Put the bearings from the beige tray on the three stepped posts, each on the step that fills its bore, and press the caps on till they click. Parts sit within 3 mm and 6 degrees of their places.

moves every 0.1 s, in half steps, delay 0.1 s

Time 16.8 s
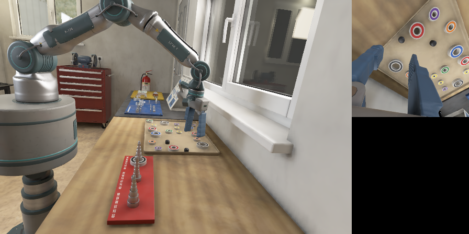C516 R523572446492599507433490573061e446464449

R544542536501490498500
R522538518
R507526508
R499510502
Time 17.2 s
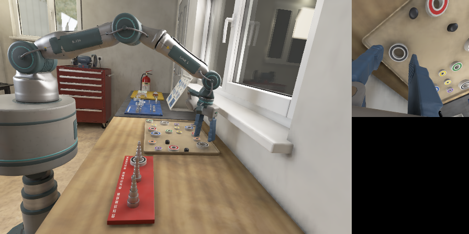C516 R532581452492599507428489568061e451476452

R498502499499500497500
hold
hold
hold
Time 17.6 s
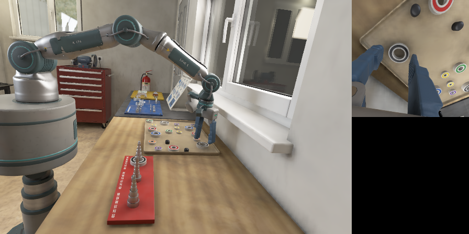C516 R532582452493600506428491568061e451476452

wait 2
R496506500
R496516500
R496526500
R496528500
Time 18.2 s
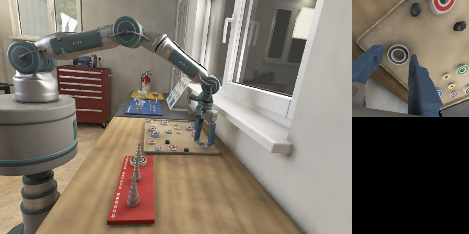C516 R532585452493600506428490568061e451478452

R496520500
R496510500
R497504501
R497500501
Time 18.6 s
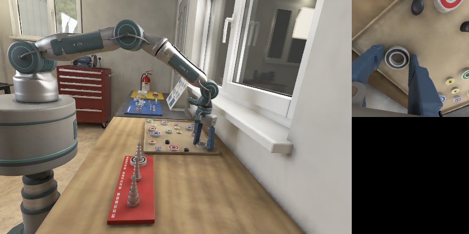C516 R531589452493600506428490568061e452480452

hold
hold
R497496501500500500460
R497496501500500500460
R497498501500500500460
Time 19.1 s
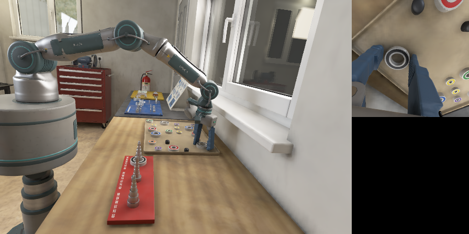C516 R531589452493600506428490568054e452480452

R497496501500500500490
R497490501500500500490
R497476501500500500490
R492452494
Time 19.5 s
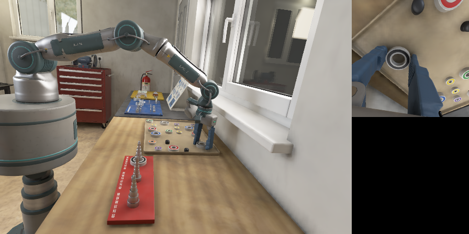C516 R532587452493600506428490568054e452479452

R483428485501504498500
R470422467501510498500
R452438444500518500500
R439458426499522502500
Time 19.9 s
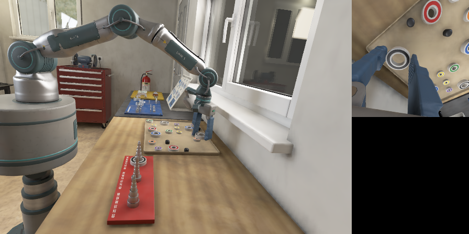C516 R526574445494600507433491574054e446464448

R434468419499524502500
R432470418499526502500
R432470418499526502500
R432470418500526500500
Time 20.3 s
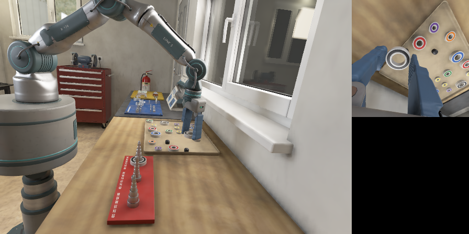C516 R511568427495600508448490585054e437451438

R434472419500526500500
R432474418499526502500
R432478418499526502500
R430484417499526502500
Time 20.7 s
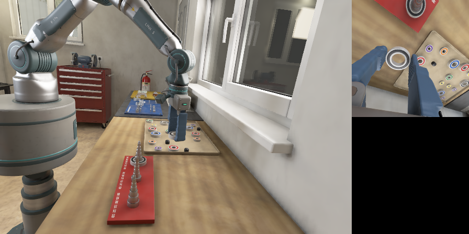C516 R497563409497599510466490594054e427443429

R431488415497526501500
R431492415497524501500
R430494417500522500500
R438500423500518500500
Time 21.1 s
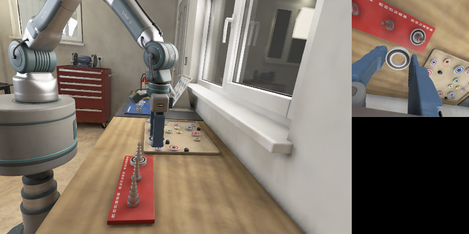C516 R483562391499599510484490598054e418438420

R447506437
R464512457497504501500
R480516478
R490514493
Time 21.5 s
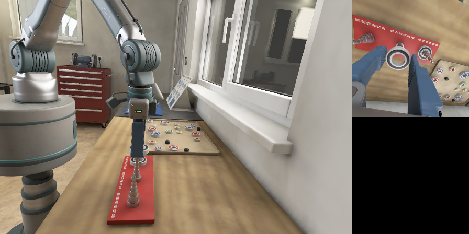C516 R475565381499600510489490599054e416439415

hold
hold
hold
R497510501
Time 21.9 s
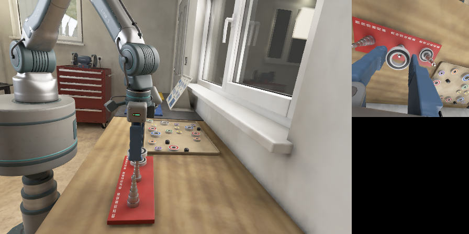C516 R474566380499600509489491599054e416439414

R499528502
R499544502
R497548501
R497538501
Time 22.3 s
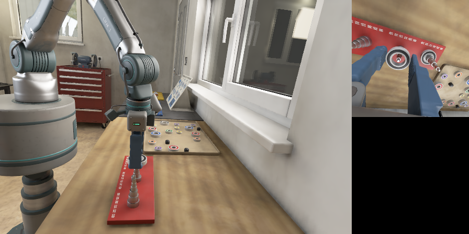C516 R474575380499600510489490599054e419444412

R497522501
R497508501
R497500501
hold
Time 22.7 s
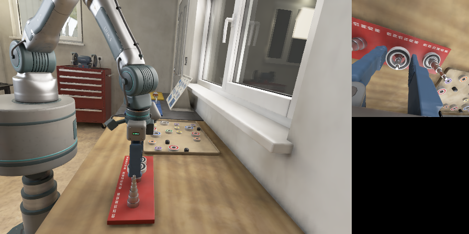C516 R474578380499600509489490599054e421445411

hold
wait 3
R497506501
R497516501
R497520501
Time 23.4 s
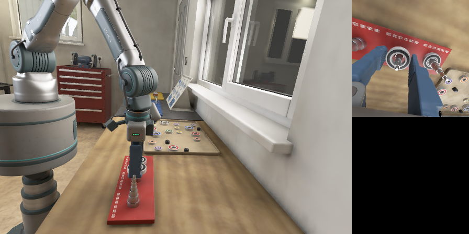C516 R474580381499600510489490599054e422447411

R498518499
R498516499
R497514501
R497512501
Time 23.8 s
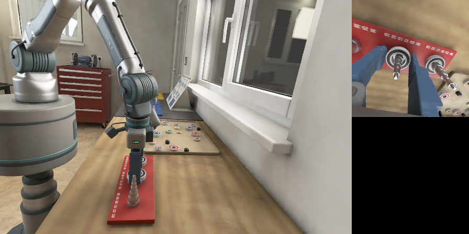C516 R474585380499600510489490599054e423449410

R497512501
hold
hold
hold
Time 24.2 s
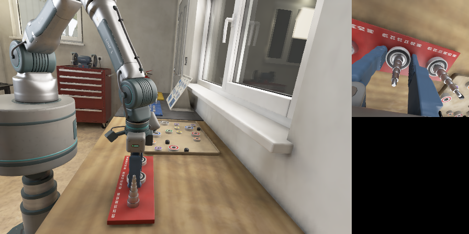C516 R474587380499600509489491599054e424450409

R497498501500500500515
R497498501500500500508
hold
hold
hold
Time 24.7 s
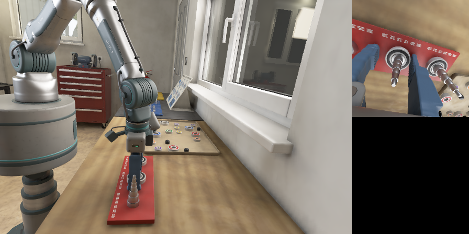C516 R474587380499600509489490599062e424450409

hold
R498488499
R498474499
R497448501
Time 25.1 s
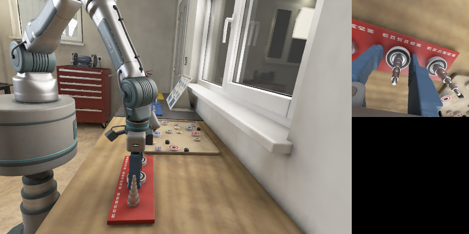C516 R475585380499600509489490599062e423449410

R497418501
R497404505
R498408513500498500500
R501432537502496501500
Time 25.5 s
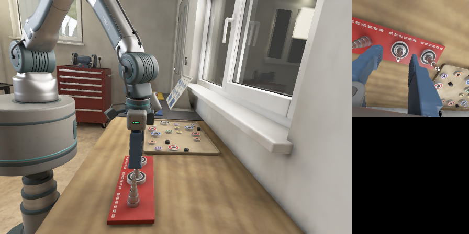C516 R474567381499600509488491599062e416439415

R504460572502492501500
R506482598500488500500
R506492611500484500500
R505496613500480500500
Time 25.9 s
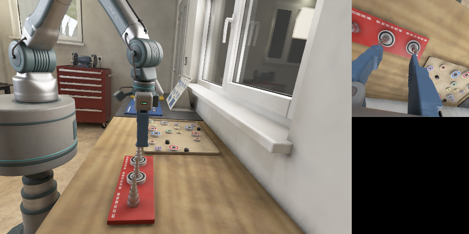C516 R476561400498600509480491598062e415433426

R505498613502478501500
R504500615502478501500
R504502615502480501500
R505506613503480499500
